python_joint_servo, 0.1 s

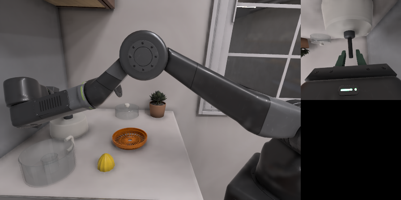R joints -45 75 34 -65 78 106, 758 377 142, 67 -59 -45, 66 75 -1, 32. Torso joints 531. Camera 58 527 370, 71 -64 -31, -66 -75 3
arm.servo_j([-0.783, 1.311, 0.597, -1.139, 1.367, 1.846])
arm.gripper.move(0.032)
torso.move(0.531)

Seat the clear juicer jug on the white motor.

arm.servo_j([-0.783, 1.299, 0.598, -1.137, 1.371, 1.836])
